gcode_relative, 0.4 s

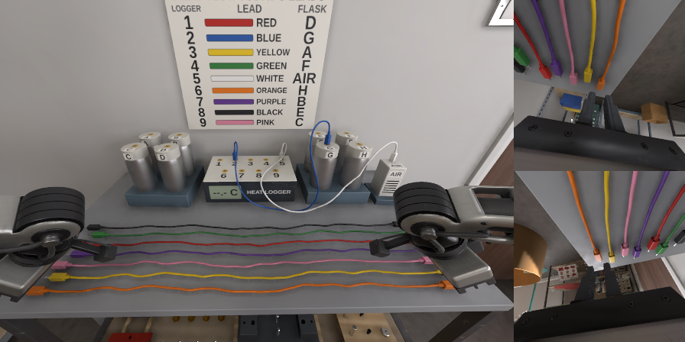R 318 -377 844, -3 -64 -77, 100 -4 0, 17. L 341 396 844, 3 64 -77, -100 4 -1, 17. Base. Head -3 31. Camera 130 -4 1192, 85 -4 -52, -4 -100 0

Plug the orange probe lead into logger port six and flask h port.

T1 G91 G1 X1.2 Y0.4 Z-20.8 A0.0 B-0.5 C0.5 S16.9
T2 G91 G1 X2.1 Y0.0 Z-21.0
